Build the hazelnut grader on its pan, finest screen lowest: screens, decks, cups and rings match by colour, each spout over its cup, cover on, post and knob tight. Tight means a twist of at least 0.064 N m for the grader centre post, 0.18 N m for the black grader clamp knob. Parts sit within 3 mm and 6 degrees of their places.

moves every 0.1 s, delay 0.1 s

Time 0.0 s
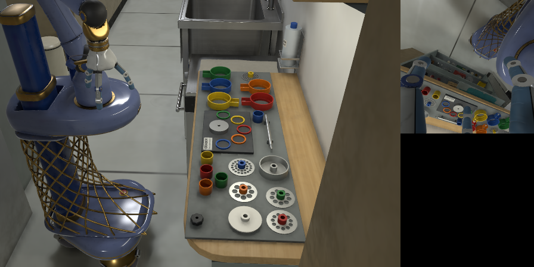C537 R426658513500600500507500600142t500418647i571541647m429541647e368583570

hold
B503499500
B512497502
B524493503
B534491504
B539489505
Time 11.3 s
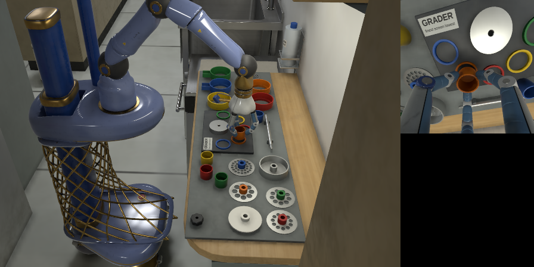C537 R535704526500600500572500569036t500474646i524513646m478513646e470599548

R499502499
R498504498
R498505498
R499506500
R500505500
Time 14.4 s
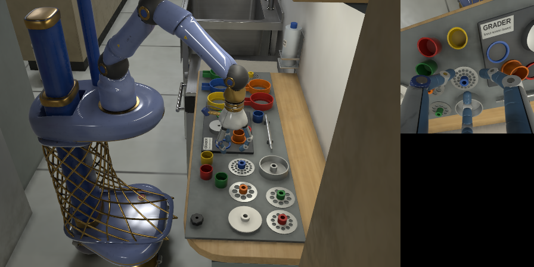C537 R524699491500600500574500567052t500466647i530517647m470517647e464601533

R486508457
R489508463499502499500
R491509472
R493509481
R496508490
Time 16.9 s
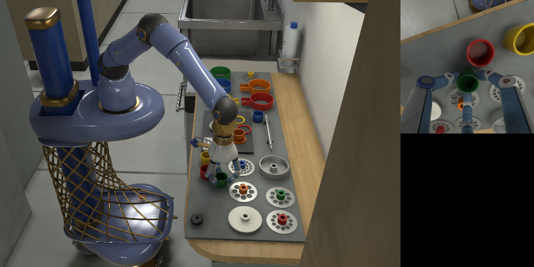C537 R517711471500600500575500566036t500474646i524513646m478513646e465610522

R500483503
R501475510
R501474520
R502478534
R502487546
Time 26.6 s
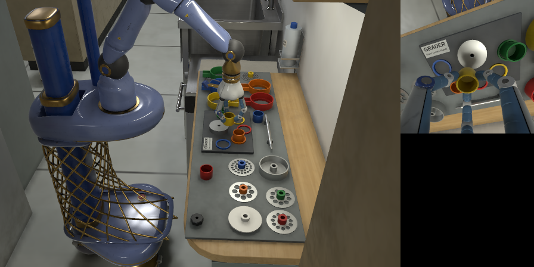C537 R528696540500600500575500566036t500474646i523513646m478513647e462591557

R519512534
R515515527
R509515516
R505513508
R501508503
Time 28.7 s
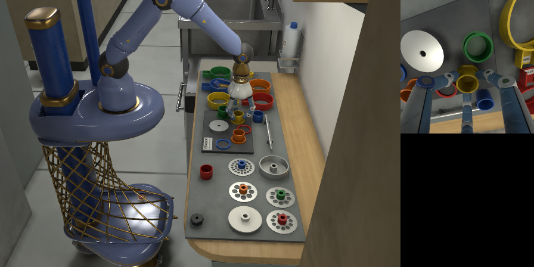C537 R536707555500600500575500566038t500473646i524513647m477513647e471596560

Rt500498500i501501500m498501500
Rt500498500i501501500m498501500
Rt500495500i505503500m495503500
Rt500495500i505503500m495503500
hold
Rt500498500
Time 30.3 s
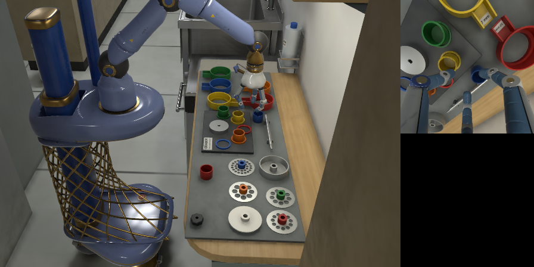C537 R551700559500600500600500505052t500466647i530517647m470517647e480603566

R516514504500513499500
R508508501500505499500
hold
R500500500
hold
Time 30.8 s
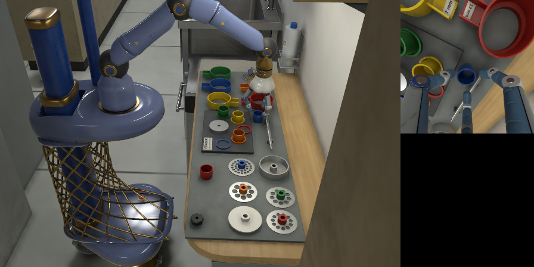C537 R557705560500600500599500488052t500466647i530517647m470517647e483607567

R499501500t500503500i497499500m503498500
R499504500t500505500i495498500m505497500
R499508501t500505500
R499511501t500505500i495497500m505497500
R499511500t500505500i495497500m505497500
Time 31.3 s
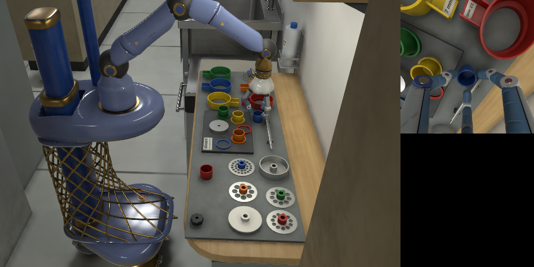C537 R556707561500600500599500488043t500471647i526515647m475514647e484608567

R499508500t500505500i495497500m505497500
R500505500t500501500i498499499m502499499
R500503500t500504498i493496497m507497497
Rt500508496i488493494m512494494
Rt500511495i485491493m515492493
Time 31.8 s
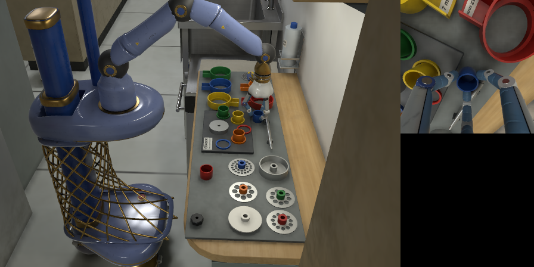C537 R556710561500600500599500488037t500473647i524513647m477513647e485609567

Rm514493494
hold
Rt500510497
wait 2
R499493499
R497485496
R491479490499499500500
R484477483499498500500
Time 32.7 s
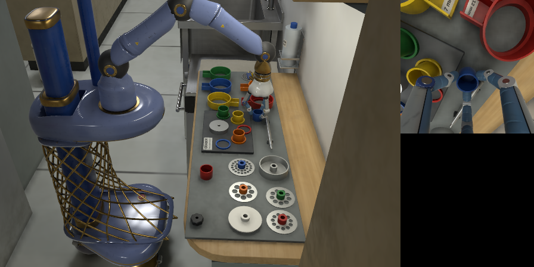C537 R555706559500600500599500489036t500474646i523513646m478512646e482606567

R477477474500497500500
R471478465500497500500
R468483460500496500500
R467489459500496501500
R466494458500496501500
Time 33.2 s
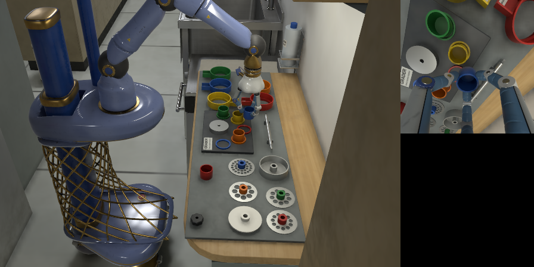C537 R542696543501600499600499495036t500474646i523513646m478512646e470595560

R465497458500496501500
R465502459500496501500
R467507462500497501500
R473513469500497500500
R481518478500497500500
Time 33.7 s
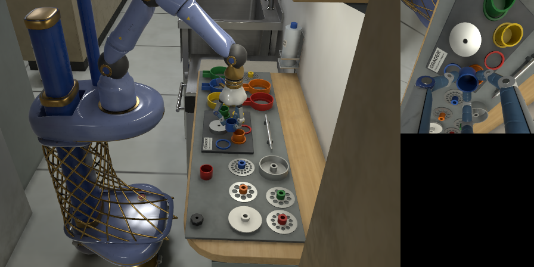C537 R524697523501600500600499501036t500474646i523513646m478512646e461591553

R489519488
R495516494
R498509498
hold
hold
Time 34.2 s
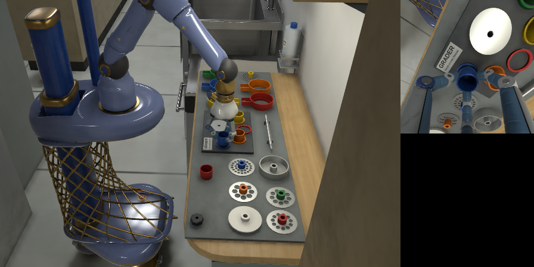C537 R520704518501600500600499503036t500474646i523513646m478512646e463593550

hold
R499501500
R499502499
R500504499
R500505499
R500505500
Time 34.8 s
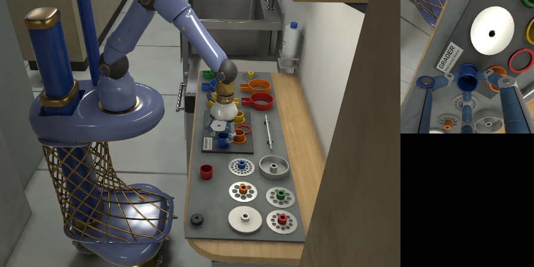C537 R520706518500600500600500503036t500474646i523513646m478512646e464594550

R500504500
hold
hold
hold
Rt500505498i493496498m507497498
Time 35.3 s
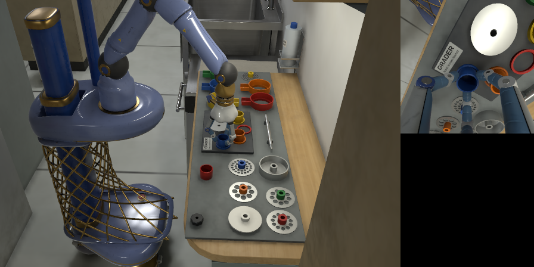C537 R520707518501600500600499503036t500474646i523513646m478512646e464594549

Rt500500499i499500500m501500500
Rt500499500i501500500m499500500
Rt500498500i501501500m499501500
Rt500498500i502501499m498501499
Rt500497500i502501500m498501500
Rt500494500i505503500m494504500
hold
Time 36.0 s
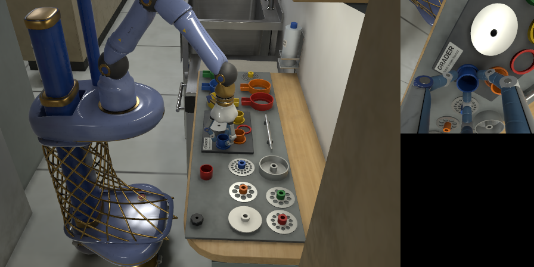C537 R520707518501600500600499503043t500470646i526515646m475514646e464594549

R500500500i503502500
hold
R500496500
R500488500
R499479498
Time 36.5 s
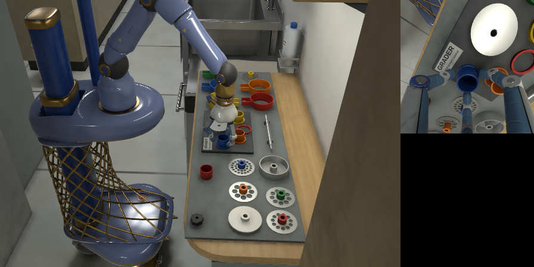C537 R520706518500600500600500503053t500466646i530517647m470517646e463593550

R497472494
R494474483
R489483469
R486495459
R483505456
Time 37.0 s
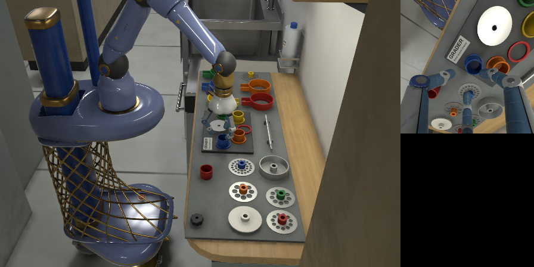C537 R517695509501600500600499503053t500466646i530517647m470517646e458591547

R482510456
R482512456
R483513461
R486513467499500501500
R490512475
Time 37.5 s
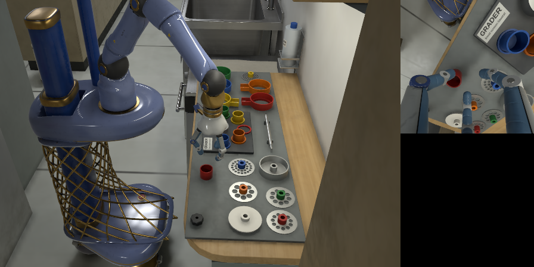C537 R508701487500600501600500503053t500466646i530517647m470517646e460596536

R493512483
R496509490
hold
hold
hold
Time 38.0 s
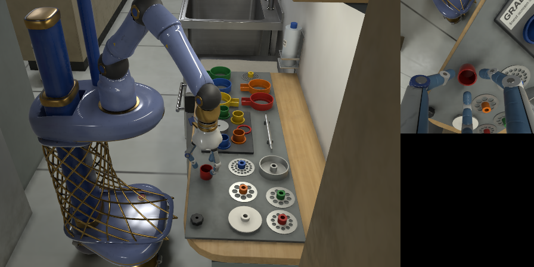C537 R505705480500600500600500503053t500466646i530517647m470517646e460599533

hold
R500504500t500502500i498499500m502499500
R500509501t500504500i496498500m504498500
R500511501
R501510501t500504500i496498500m504498500
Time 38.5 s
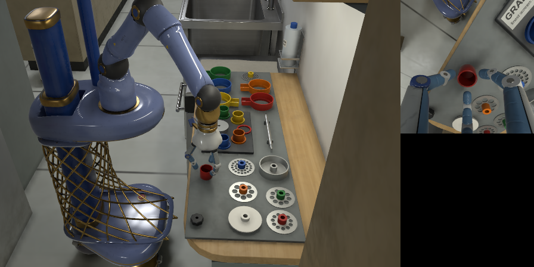C537 R505707481500600500600500504048t500468646i528516647m472516646e461600532

R500508500500499499500t500504500i496498500m504498500
R500505500i496498500m504498500
Rt500504500i496497500m504498500
R500501501t500499500i499499500m499500500
Rt500503499i495497498m505497498
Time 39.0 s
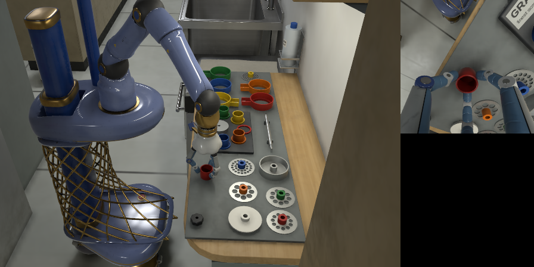C537 R505710481500600500600500504039t500473646i523513647m476514647e462601531

Rt500507498i490494496m510494496
Rt500511496i487493494m515491494
Rm514492494
hold
hold
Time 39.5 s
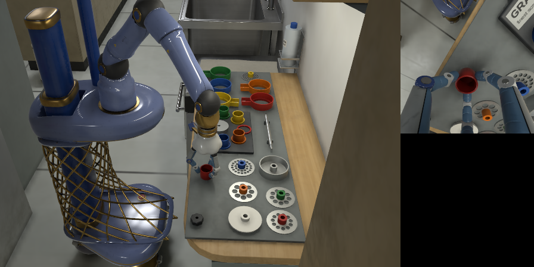C537 R505711481500600500600500504036t500474646i522512646m477514646e462601531

R501491500
R502483503
R507477512
R513476521
R520480532
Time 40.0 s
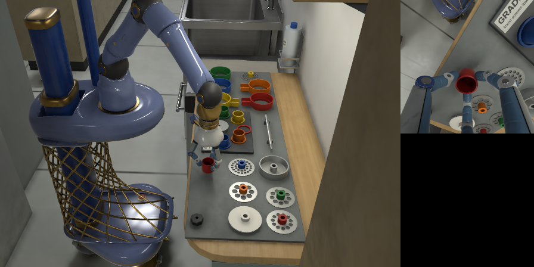C537 R508702485501600499600499504036t500474646i522512646m477514646e460597536

R525487540
R529491545
R531492547
R531493548
R530494550501500500500
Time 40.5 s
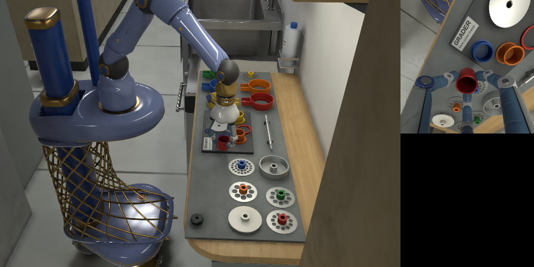C537 R523697508500600499600500504036t500474646i522512646m477514646e463594547

R530493551
R529493549
R528497547
R526502545
R520513536
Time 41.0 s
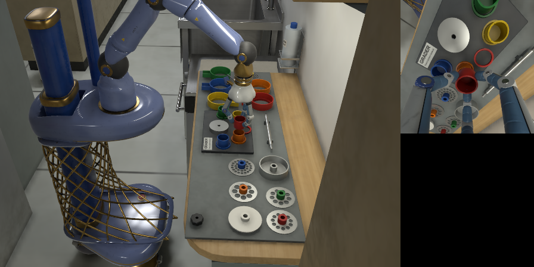C537 R537695533500600500600500504036t500474646i522512646m477514646e469595557

R513521523
R506524512
R502519505
R500510501
Ri488495495m513491494
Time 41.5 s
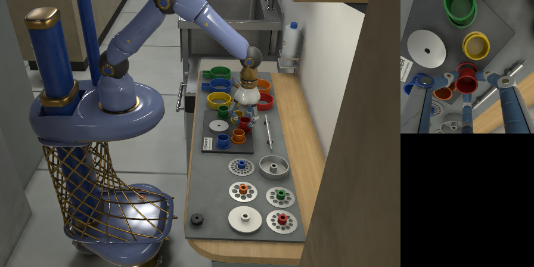C537 R541705540500600500600500504036t500474646i522512646m477514646e474599558

hold
hold
R500502501
R499503502
R499505502
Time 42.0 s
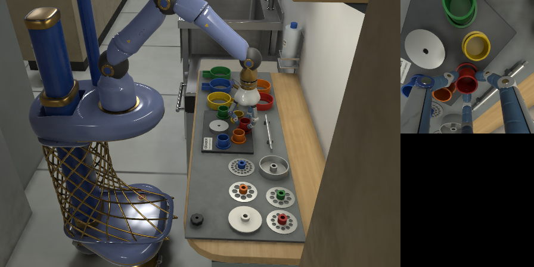C537 R541705540500600500600500504036t500474646i521513646m476513646e474599558

R499505501
R500506500
R500505500
hold
hold
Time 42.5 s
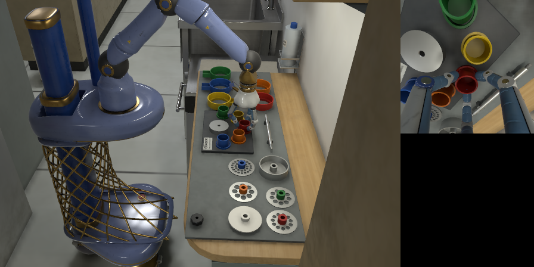C537 R541708541500600500600500504037t500473646i522513646m476513646e475600558

Rt500507498i491496497m510494496
Rt500502499i497498499m504498499
Rt500499500i501500500m499500500
Rt500499500i501501500m499500500
Rt500498500i502501500m499501500
Rt500498500i502501500m498501500
Rt500494500i506503500m496503500
Rm496503500
Rm497502500
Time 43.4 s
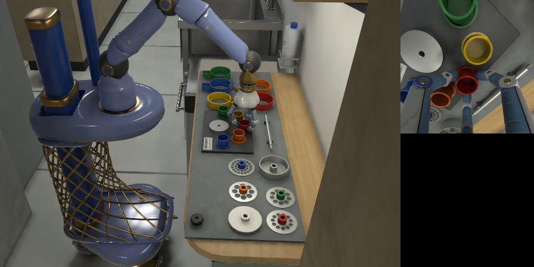C537 R541708541500600500600500504046t500469646i526515646m473516646e475600558

hold
R500499500i501501500
R500493500
R500486500
R500483501
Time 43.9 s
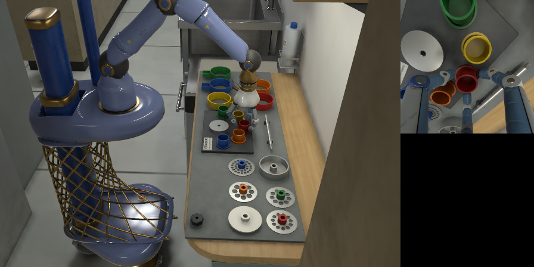C537 R541705541500600500600500504052t500466646i529517646m470517646e474599558

R500484501
R500490500
hold
hold
R500500500
R500499499t500501500i498499500m502499500
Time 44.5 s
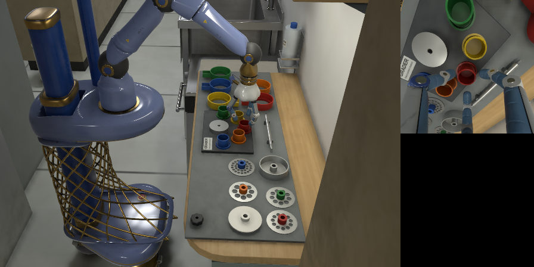C537 R541701541500600500600500504052t500466646i529517646m470517646e472598559

R499498492t500507500i494496500m507496500
R498497483t500503501i499499500m501499500
R497497472t500503500i495497499m505497499
R496498464i499499500m502499500
R496499455t500505500i497498500m504498500
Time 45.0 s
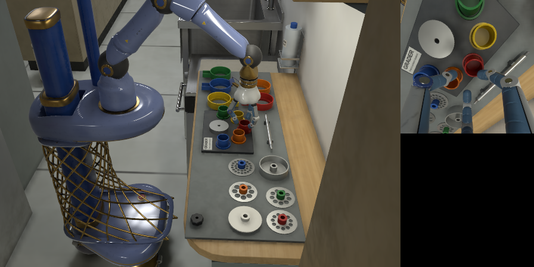C537 R540700530500600500600500504042t500470646i525514646m475514646e472598554

R496500449i497498501m503498501
R495501445m503498500
R495500444t500501500i498499500
R495500445t500506498i493496497m508496497
R495501445499501500500t500501499i498499499m502499499
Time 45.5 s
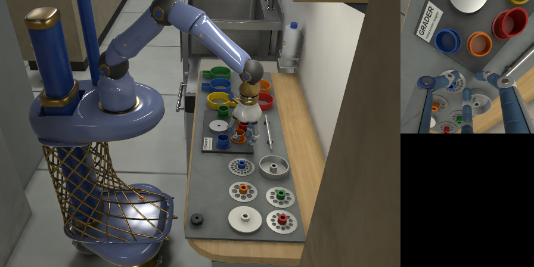C537 R537700503500600501600500504032t500476646i521512646m480512646e474605541

R495501445t500504499i494497498m506497498
R495501445t500498501i502501501m497502501
R495504446
R495507449i503502502m496502502
R495511456
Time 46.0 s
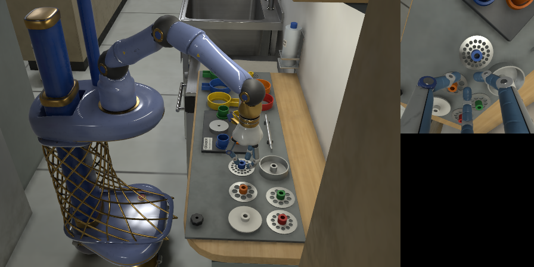C537 R535701475500600500600500503030t500476646i520511646m480512646e476617526

R496513463
R497514475
R499513486
R500508494
hold
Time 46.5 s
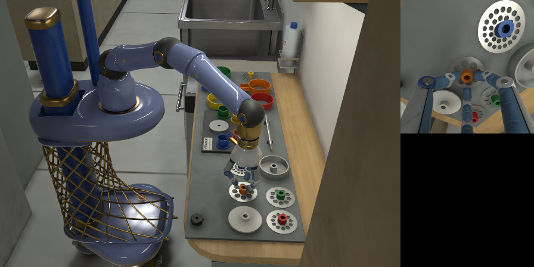C537 R533708463500600500600500503032t500476646i521512647m479512647e477628519

hold
hold
hold
R500506500t500502501i497498500m503498500
R500511500t500504501i495497500m505497500
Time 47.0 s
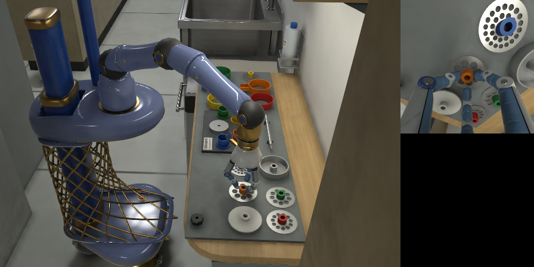C537 R533709463500600500600500503031t500476646i521512647m479512647e477628519

R500512500t500505500
R500509500t500506500i495497500m505497500
Rt500506500i495497500m505497500
R500502500t500501499i498499499m502499499
Rt500505497i493496496m507496496
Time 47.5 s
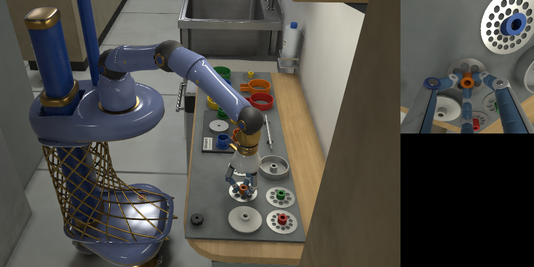C537 R533712463500600500600500503022t500481648i516509648m483509648e477629518

Rt500509495i488493493m512493493
Rt500512495i485492492m515492492
Rt500511495
hold
hold
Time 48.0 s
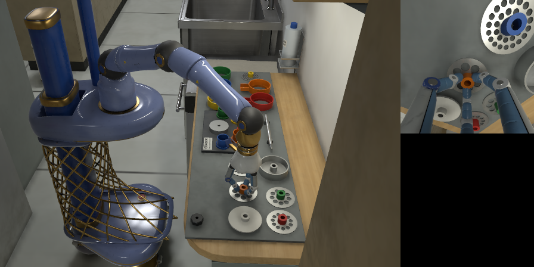C537 R533713463500600500600500503019t500482646i515509647m484508646e477629518

R500491502
R501482504
R502475512
R504472522
R506474536
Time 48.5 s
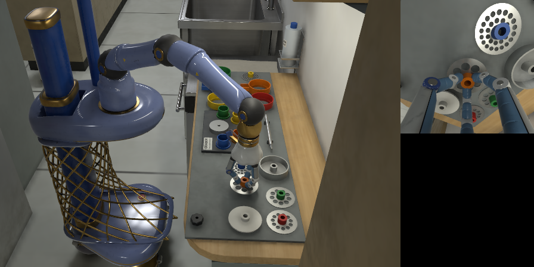C537 R534704468500600500600500503019t500483646i515509647m484508646e476623522

R509479546
R510486552
R510491553
R511495554i486491492m515494492
R512497555
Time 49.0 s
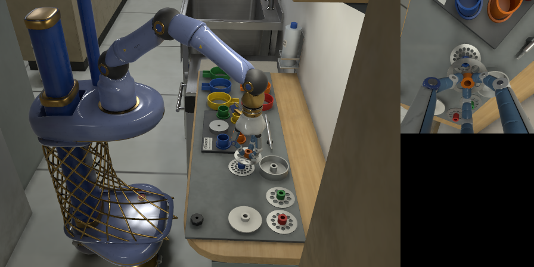C537 R540697494501600499600499503019t500483646i515509647m484508646e475608537

R511499556
R511500557
R511500557
R512500557
R511500557
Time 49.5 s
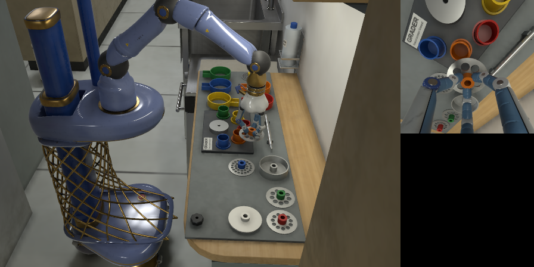C537 R546697523500600499600500503019t500483646i516509647m485509646e476602551

R511500556
R512500555
R511500556m514494493
R510500555
R509500555
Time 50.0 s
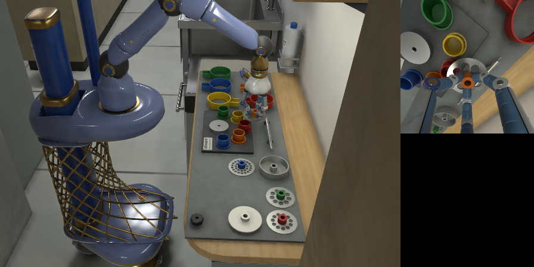C537 R551697552500600499600500503019t500483646i516509647m485509646e478602563

R510501555
R512501556
R512500557
R511501556
R511500555
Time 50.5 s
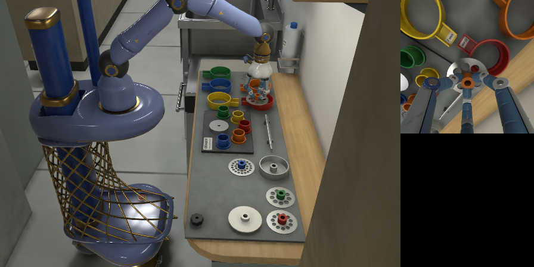C537 R557698581500600499600500503019t500483646i516509647m485508646e482605576

R511500554
R510501555
R510503554
R509505547
R508507538
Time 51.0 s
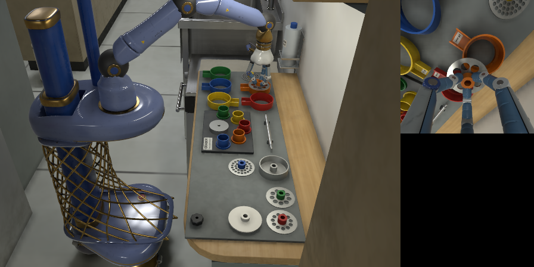C537 R562699608500600499600500503019t500483646i516509647m485508646e487615588

R506509526
R504510516i485492492m514495494
R502506508
R500502503
hold
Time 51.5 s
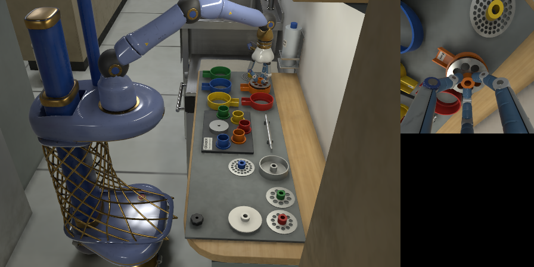C537 R564703617500600500600500503019t500483646i516509647m485509646e489620593

hold
Rt500506498i489494495m510497496
hold
R500501500i489494494
R499503500i488494494
